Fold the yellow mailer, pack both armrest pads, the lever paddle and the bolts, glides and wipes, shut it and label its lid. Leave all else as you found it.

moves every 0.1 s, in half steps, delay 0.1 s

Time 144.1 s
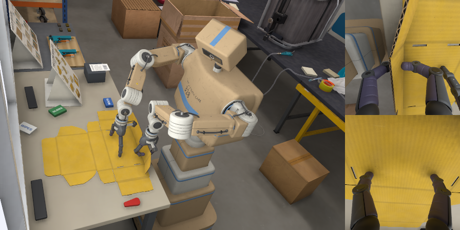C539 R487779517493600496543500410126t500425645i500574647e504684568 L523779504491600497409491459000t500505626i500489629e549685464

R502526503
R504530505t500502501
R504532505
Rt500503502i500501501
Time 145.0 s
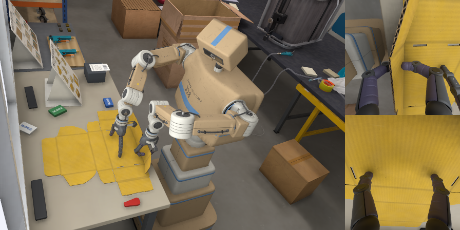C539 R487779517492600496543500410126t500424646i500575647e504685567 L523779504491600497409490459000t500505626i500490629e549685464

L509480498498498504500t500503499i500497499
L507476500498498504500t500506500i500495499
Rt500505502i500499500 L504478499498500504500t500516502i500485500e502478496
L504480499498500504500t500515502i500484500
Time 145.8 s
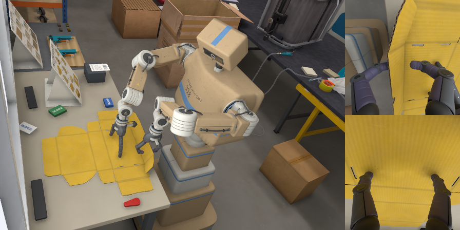C539 R487779517492600496543500410126t500424645i500575646e505685567 L525773504486599495410485459036t500524629i500471630e550680463

Rt500507503 Li500503500
Ri500497501 Li500502500
Ri500497502 L500496503500502500500i500502500
Rt500508503 L493490500498506504500
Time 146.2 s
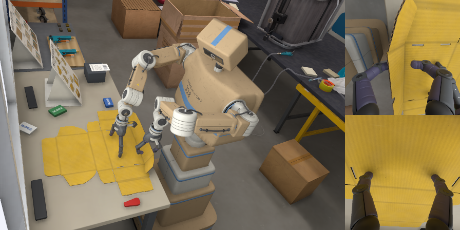C539 R487779517492600497543500410126t500424645i500575645e505685567 L525773504486599495410485459034t500525630i500474631e550680463

Ri500496503 L486486498496508505500i500502500
L481482494498506507500
Rt500509504 L476480491496502508500i500503499
Ri500495503 L473482490496500508500
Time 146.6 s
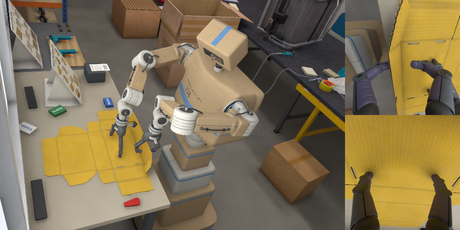C539 R487779517492600497543500410126t500424645i500576646e505685567 L523771503483598494409482463034t500525630i500474632e550678463

L471486492496500508500i500504498
L471490492
Rt500509503i500494502 L474494492500500503500i500505498
L481498492
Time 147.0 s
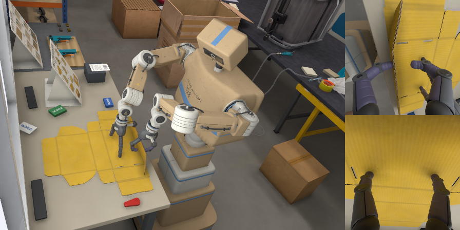C539 R487779517491600496543500410126t500425646i500575647e505685567 L517768501478597492410476464036t500525630i500472632e550677464

L485500494i500510497
Li500513497
Rt500510503 Li500515496
Ri500493503 L492502496i500517496
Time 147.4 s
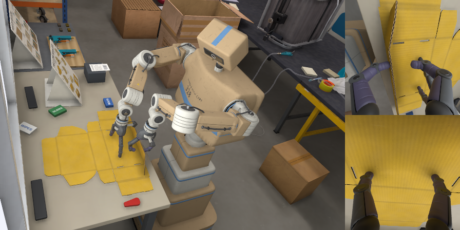C539 R487779517491600496543500409126t500425646i500576646e505685567 L515768500478597492410476464041t500525630i500467632e550676463

Li500518495
Ri500492503 Li500519495
Rt500510504 L492502496i500520495
Ri500491504 Li500520494
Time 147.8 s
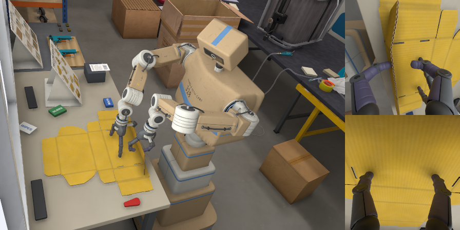C539 R487779517491600496542500409126t500425646i500576646e504685567 L515768500478597492410476464039t500525630i500469631e550677463

Li500520494
Rt500511504i500490504
Li500519493
hold
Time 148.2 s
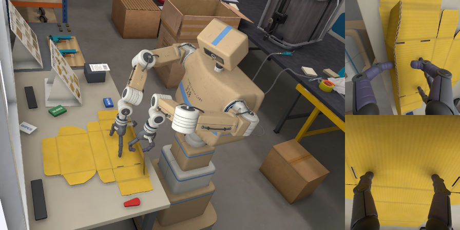C539 R487779517492600495542499409126t500425646i500576646e504684568 L515768500478597492410476464035t500525630i500473631e550677463

Ri500489504 Li500518493
hold
Ri500488504 L500500500
L515500506i500518492
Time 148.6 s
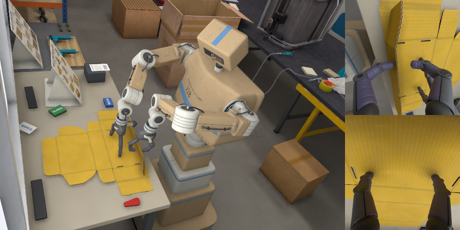C539 R487779517492600495542499409126t500425646i500576646e504684568 L515768500478597492410476464033t500525630i500475631e550677463

L529504508502500499500
Rt500512504i500488504 L536510508502500496500
L543520500502500493500i500510495
Rt500513504 L549528488501500492500i500502499
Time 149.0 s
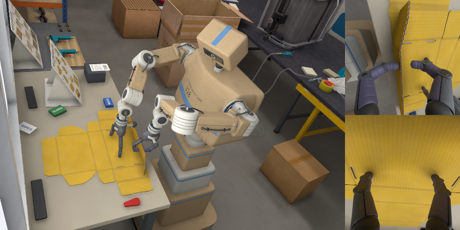C539 R487779517491600496542500409126t500424646i500575646e505685567 L521770502478597493410477464020t500525630i500488626e550678463

Ri500487504 L556520468501500494500i500497502
L561498444i500494503e532486439
Rt500513504 L553488440i500490504e535466444
Rt500514505i500486505 L534492455i500489504e527470462
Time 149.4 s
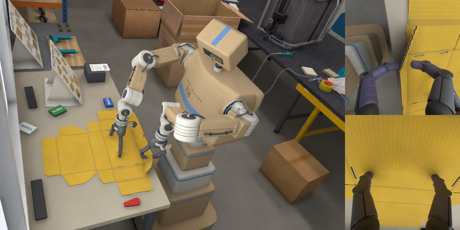C539 R487779517491600496542500409126t500424645i500575646e505685567 L532773494481598494409480464020t500525630i500488626e554679454

L525504476i500491504e514490479
Rt500515505 L530516493i500494502
Ri500486505 L534522502
Rt500515505i500485505 L530524507
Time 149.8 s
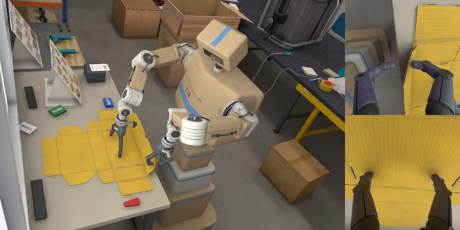C539 R487779517491600496542500409126t500424645i500575646e505685567 L538774488481598494409480464030t500525630i500478630e558676449

L527524512
Ri500485506 L524522515
Rt500516505i500484506 L517516512t500499499
L509506508
